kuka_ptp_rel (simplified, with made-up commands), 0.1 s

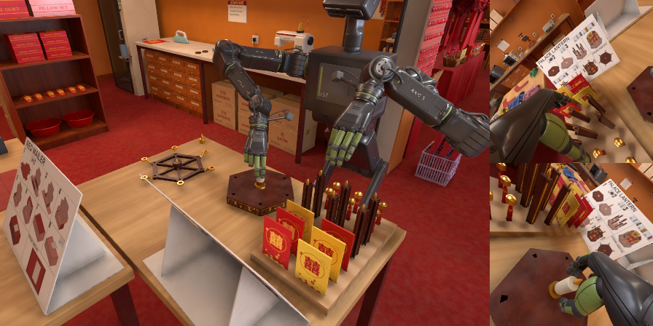R joints 105 33 -121 113 56 -41 62, 470 -55 72, 0 -1 -100, 80 60 0, 46, tips 15 16 124, 24 77 126, 6 77 125, -10 40 65, -22 40 58. L joints 73 52 -47 123 62 -102 55, 459 218 238, 0 0 -100, -100 0 0, 96, tips 15 12 123, 21 -106 124, 4 -106 125, -13 -107 122, -28 -104 102. Torso joints 405. Base. Camera 1169 530 626, -63 -59 -50, -68 73 0

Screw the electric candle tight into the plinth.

R: PTP_REL {A1 0.95, A2 -0.05, A3 -1.65, A4 -1.43, A5 6.01, A6 4.26, A7 -9.37}
R: GRIP(45.4)
